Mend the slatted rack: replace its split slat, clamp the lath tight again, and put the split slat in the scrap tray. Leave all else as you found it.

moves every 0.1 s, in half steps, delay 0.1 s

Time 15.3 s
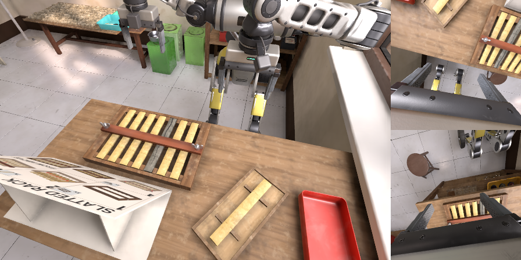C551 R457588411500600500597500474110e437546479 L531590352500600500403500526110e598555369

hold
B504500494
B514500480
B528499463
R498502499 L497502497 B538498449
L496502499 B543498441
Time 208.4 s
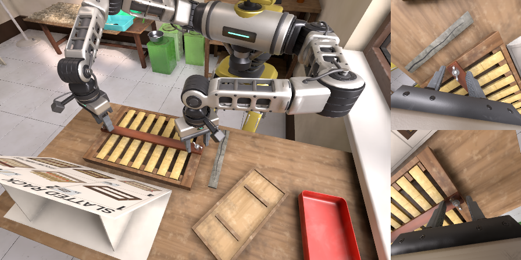C551 R420630361499600500420499560049e431552429 L499629337500600500408500461048e571571330

R500498500500390500500 L500500500500392500500
R500500500501392498500e487514506 L500500500500392500500
R500502500502392501500 L500500500500390500500
R500502500502392501500 L500502500500390500500
R502500501503390499500 L502502501500392500500
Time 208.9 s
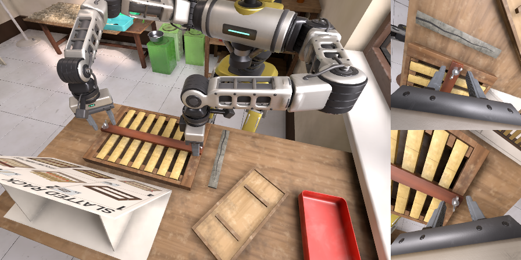C551 R420630361498600500413499451049e429555430 L499629337500600500498500400048e571568330

R500498500501392498500 L500498500500394500500
R498500499500402500500 L500498500500402500500
R498502499500420500500 L500500500500418500500
R500500500500454500500 L499500502500454500500
L499500502500486500500
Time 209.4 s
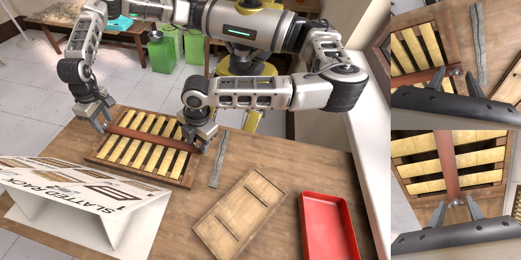C551 R420630361499600500481500402049e428557430 L499629337500600500575500434048e571568330

L500500500
hold
hold
R500500500500500500485 L500500500500500500485
hold
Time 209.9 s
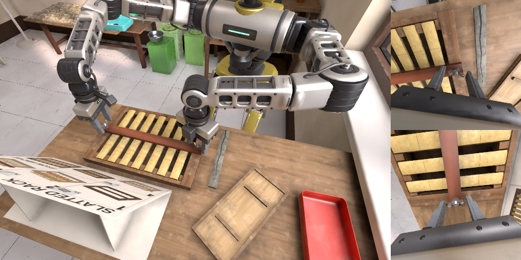C551 R420630361499600500483500401049e428557430 L499629337500600500577500436048e571567330

hold
hold
hold
R500500500500522500500 L500500500500522500500
R500500500500556500500 L500502500500556500500
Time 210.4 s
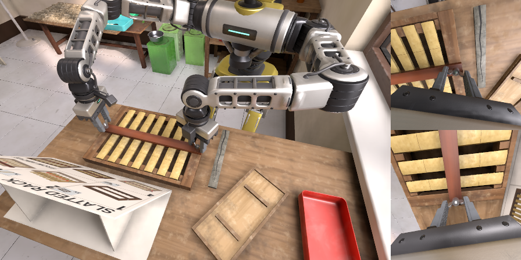C551 R420630361499600500484500401037e428557430 L499629337500600500577500436036e571567330

R500500500500584500500 L500502500500584500500
R500500500500600500500 L500502500500600500500
R500500500498606499500 L500502500500606500500
R500500500497608501500 L498500499500608500500
R500500500499610502500 L498500499500610500500
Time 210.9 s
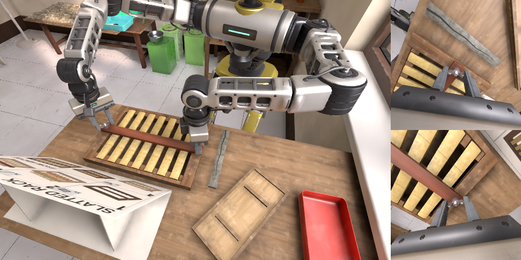C551 R420630361499600500413499450037e430553429 L499629337500600500499500400036e571569330

R500500500499610502500e508488495 L498502499500610500500
R500500500497610501500 L500502500502610501500
R500500500498610499500 L500502500502610501500
R500500500500608500500 L500502500500610500500e502498501
R500500500500608500500 L500502500500608500500
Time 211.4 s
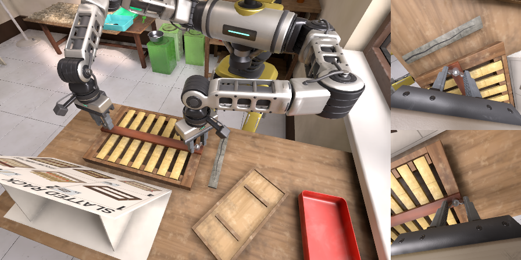C551 R420630361499600500409499541037e432549428 L499629337500600500418500442036e571571329

R498500499497610501500e504490495 L500502500500608500500
R500500500499610502500e498496499 L500502500500610500500
R500500500500604500500e498500499 L500502500500604500500
R500500500498592499500e500502500 L500502500500594500500
R500500500498564499500 L500502500500564500500
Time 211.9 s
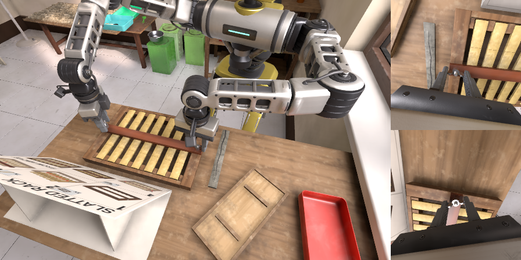C551 R420630361499600500496500600037e434548426 L499630337500600500412500547036e571571329

R500500500500528500500 L500502500500528500500
hold
hold
R499500502500500500490 L500500500500500500490
R499500502500500500490
